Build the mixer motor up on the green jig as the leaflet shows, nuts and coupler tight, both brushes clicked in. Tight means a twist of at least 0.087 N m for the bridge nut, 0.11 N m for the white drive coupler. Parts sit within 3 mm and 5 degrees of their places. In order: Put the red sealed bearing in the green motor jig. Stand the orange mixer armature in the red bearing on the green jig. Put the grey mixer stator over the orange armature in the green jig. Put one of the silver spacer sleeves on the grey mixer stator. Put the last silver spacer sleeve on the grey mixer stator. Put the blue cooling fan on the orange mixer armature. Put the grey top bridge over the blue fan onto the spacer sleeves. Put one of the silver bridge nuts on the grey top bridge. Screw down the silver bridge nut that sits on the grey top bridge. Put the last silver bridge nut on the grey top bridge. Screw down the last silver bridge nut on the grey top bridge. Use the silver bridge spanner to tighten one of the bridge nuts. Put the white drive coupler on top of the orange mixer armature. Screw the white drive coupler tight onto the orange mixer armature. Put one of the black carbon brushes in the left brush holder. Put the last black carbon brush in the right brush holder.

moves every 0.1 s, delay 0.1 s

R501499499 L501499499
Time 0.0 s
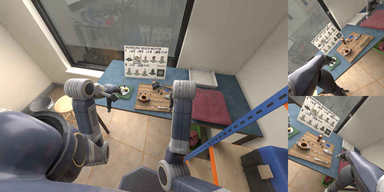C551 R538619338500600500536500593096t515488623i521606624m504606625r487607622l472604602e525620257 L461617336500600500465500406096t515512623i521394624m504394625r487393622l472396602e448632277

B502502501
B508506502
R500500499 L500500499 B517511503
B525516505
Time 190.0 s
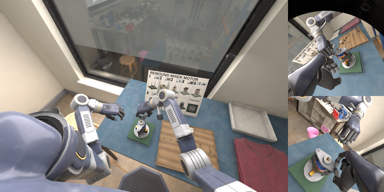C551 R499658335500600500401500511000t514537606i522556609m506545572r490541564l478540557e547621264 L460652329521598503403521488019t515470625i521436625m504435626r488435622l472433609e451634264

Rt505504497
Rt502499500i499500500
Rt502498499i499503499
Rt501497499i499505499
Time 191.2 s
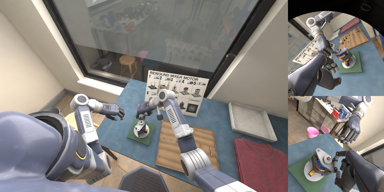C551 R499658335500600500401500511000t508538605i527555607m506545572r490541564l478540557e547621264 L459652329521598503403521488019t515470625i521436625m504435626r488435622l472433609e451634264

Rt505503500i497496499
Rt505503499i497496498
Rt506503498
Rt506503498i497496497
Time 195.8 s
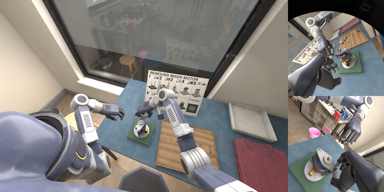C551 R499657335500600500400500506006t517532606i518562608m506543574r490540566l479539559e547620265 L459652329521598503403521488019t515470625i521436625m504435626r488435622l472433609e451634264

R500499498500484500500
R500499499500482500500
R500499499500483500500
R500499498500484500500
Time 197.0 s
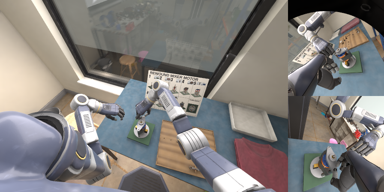C551 R499657334500600500412500453006t517532606i518562608m506543574r490540566l479539559e544608279 L460652329521598503403521488019t515470625i521436625m504435626r488435622l472433609e451634264

hold
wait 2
R501500499500499500500
R502501500
hold
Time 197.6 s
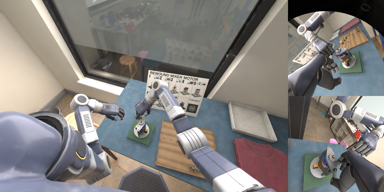C551 R499657335500600500412500452006t517532606i518562608m506543574r490540566l479539559e544607279 L460652329521598503403521488019t515470625i521436625m504435626r488435622l472433609e451634264

R501501498
R501501498
R501501498
hold
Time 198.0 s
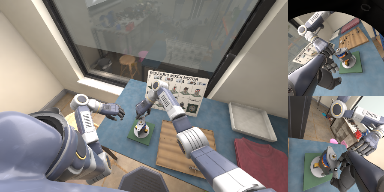C551 R499658335500600499412500452006t517532606i518562608m506543574r490540566l479539559e544607279 L460652329521598503403521488019t515470625i521436625m504435626r488435622l472433609e451634264

hold
Rt500505500i500495500
hold
hold
Ri500495500
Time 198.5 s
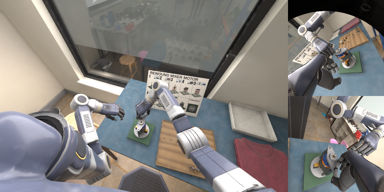C551 R499658335500600499412500452001t517535606i518558608m506543574r490540566l479539559e544607280 L460652329521598503403521488019t515470625i521436625m504435626r488435622l472433609e451634264

Rt500497500i500499500
Rt501501498i501497498m500500499r500500499l500500499
Rm500500498r500500498
R501500499t501504498i501496498m500500497l500500498
Rt500503499i500495498r500500498
Rm500500498r500501498l500501498
Rt500503499i501495498m500500498
Rt500504498i501494497r500501498
Rt500505498i501493497m500500498l500500499
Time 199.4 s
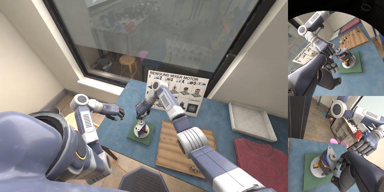C551 R499658335500600499412500452000t518535605i519557608m506543570r490541563l479540556e544607280 L460652329521598503403521488019t515470625i521436625m504435626r488435622l472433609e451634264

R501500499500503501500
R502500500500508501500t501506498i502492496r500500499l500500499
R502500500500512500500t501507497m500501499r500500499
R501500500501513500500i502491495l500500499
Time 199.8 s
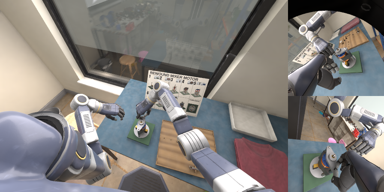C551 R499658335500600499409499459000t517536606i519557608m506543569r490541561l478540555e545609278 L460652329521598503403521488019t515470625i521436625m504435626r488435622l472433609e451634264

R502501499501513500500t501508496i501490495m500500499r500500499
R502501499500514500500t502509495i501490494m500500499r500500498l500500499
R502501499500514500500
R502501499500513500500t503510495i502488493m500500498l500501499
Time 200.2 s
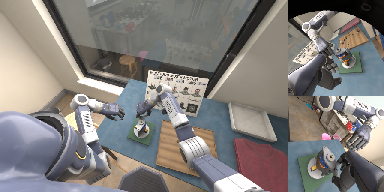C551 R499658335500600500402500478000t517536605i519557608m506544567r490541560l478540554e546614273 L460652330521598503403521488019t515470625i521436625m504435626r488435622l472433609e451634264

R502501499500513500500
R502500498500514500500t503511494r500501499l500501499
R502501497500514500500t502512494i500487492
R502501497500513500500
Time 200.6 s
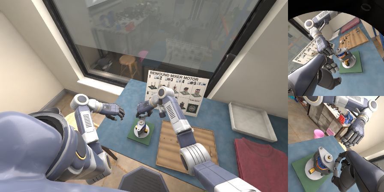C551 R499658335500600500400500499000t517536606i522556608m506544566r490542558l478541553e547618268 L460652329521598503403521488019t515470625i521436625m504435626r488435622l472433609e451634264

R502501498500513500500t503513493i500486491m500501499r500500499l500500499
R501501499500513500500
R501501498500513500500t505514492i503485490m500501498l500500499
R501501498500513500500
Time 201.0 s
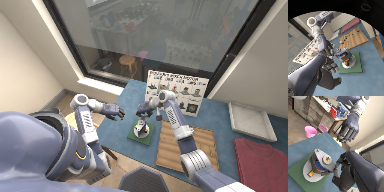C551 R499658335500600500402500518000t515537606i519556608m506545565r490542557l478541552e548622263 L460652329521598503403521488019t515470625i521436625m504435626r488435622l472433609e451634264

R501501498500513500500t505515492i503484490r500501499l500501499
R501501497500513500500
R501500497500513500500
R501501497499513500500
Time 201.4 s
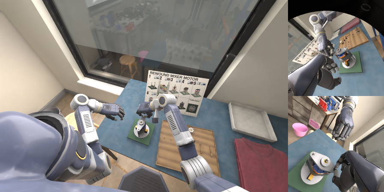C551 R499658335500600500407499538000t515537606i519556608m506545563r490543556l478542551e548625258 L460652329521598503403521488019t515470625i521436625m504435626r488435622l472433609e451634264

R501501496500513500500
R501501496500514500500
R501501496500514500500
R501501496500513500500
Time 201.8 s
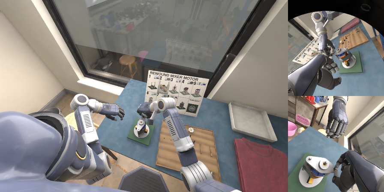C551 R500658335499600500417499556000t515537606i519556608m506545563r490543556l478542551e547627253 L460652329521598503403521488019t515470625i521436625m504435626r488435622l472433609e451634264

R501501496499513500500
R500501497499513500500
R500501497500513500500t506515491m500500499
R500501496500513500500
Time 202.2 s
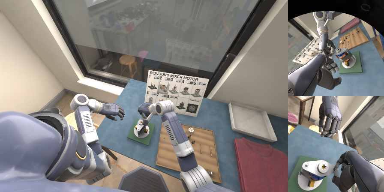C551 R500658335499600500430500571000t515537606i519556609m506545563r490543556l478542551e547628250 L460652329521598503403521488019t515470625i521436625m504435626r488435622l472433609e451634264

R500501496500511500500
R499501496500508499500
R499501496500505499500
R499501496500504500500
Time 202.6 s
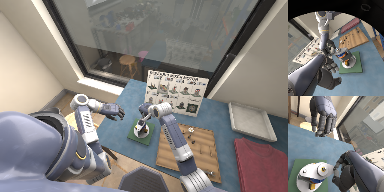C551 R500658335500600500441500581000t515537606i518556609m507545563r490543556l478542551e546629247 L459652329521598503403521488019t515470625i521436625m504435626r488435622l472433609e451634264

R498501496499504500500
R498501496499504500500
R498501496500506500500
R498501496500510500500
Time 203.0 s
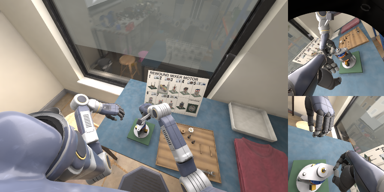C551 R500658335500600500447500585000t515537606i519556608m507545563r490543556l478542551e546630247 L459652329520598503403521488019t515470625i521436625m504435626r488435622l472433609e451634264

R498501496500512500500
R498501496500513500500t507515491i503485490
R498501496500513500500
R496501495499513500500
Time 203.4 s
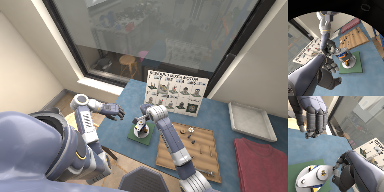C551 R500658335500600500464499593000t516537606i519555608m507545562r490543556l478542551e545630245 L459652329520598503403521488019t515470625i521436625m504435626r488435622l472433609e451634264

R496501495499513500500
R495501496500512500500
R494500496500509500500
R494500496500504500500
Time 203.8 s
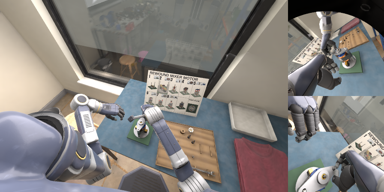C551 R501658335500600500483500598000t516538606i519555608m507545562r490543556l478542551e543630245 L459652329520598503403521488019t515470625i521436625m504435626r488435622l472433609e451634264

hold
hold
R499499499500500500500
hold
Rt507516491i503485490
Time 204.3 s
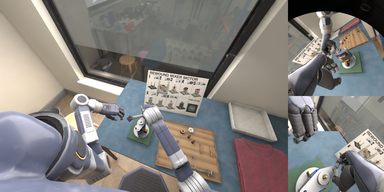C551 R501658335500600500485500599000t516538605i519554608m507545562r490543556l478542551e543630245 L459652329520598503403521488019t515470625i521436625m504435626r488435622l472433609e451634264

hold
R500499499500500500500
Rt503513492i503487491
hold
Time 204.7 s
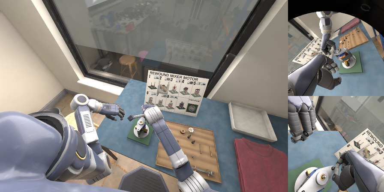C551 R502658335500600500486500599000t518541604i519551606m507545562r490543556l478542551e543630245 L459652329520598503403521488019t515470625i521436625m504435626r488435622l472433609e451634264

Rt502513492
hold
R501499499i503486491
hold
hold
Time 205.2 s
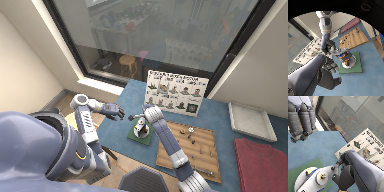C551 R502658336500600500486500599000t517541605i519551607m507545562r490543556l478542551e544630245 L459652330521598503403521488019t515470625i521436625m504435626r488435622l472433609e451634264

R500500499t503514492
Rt503513492i503487491m500500501
Rt501506496i501495495m500500503r500499502l500499501
Rt500496500i499506500m500497506r500496505l501498505
Rt500490503i498512501m500500507r500498508l500498505
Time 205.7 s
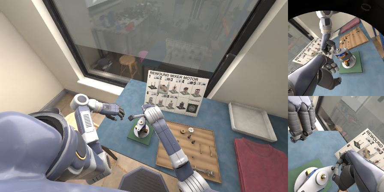C551 R502658336500600500486500599000t517541605i519551607m507545564r490542557l478542552e544630245 L459652330521598503403521488019t515470625i521436625m504435626r488435622l472433609e451634264

Rm500499505r500498507l500499505
Rt501492503i499507501m500500503r500500505l500499504
Rt501497500m500500502
Rt500498499m500500502
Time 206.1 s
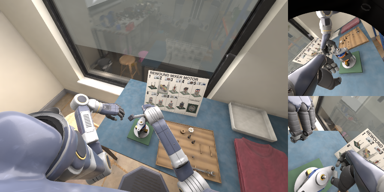C551 R502658336500600500486500599006t518532607i518562608m507543570r490540565l478540558e544630245 L460652330521598503403521488019t515470625i521436625m504435626r488435622l472433609e451634264

R499499498500499500500m500500502
R494497496500496500500t500500499m500500503
R492496495500492500500
R496498497500489501500
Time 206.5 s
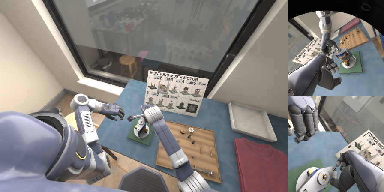C551 R500657335500600500481500598007t518531606i518562608m507543573r490540566l479539559e544630245 L460652330521598503403521488019t515470625i521436625m504435626r488435622l472433609e451634264

R500499499500487501500
R501499498500485500500
R500499499501483500500
R500499499501482500500
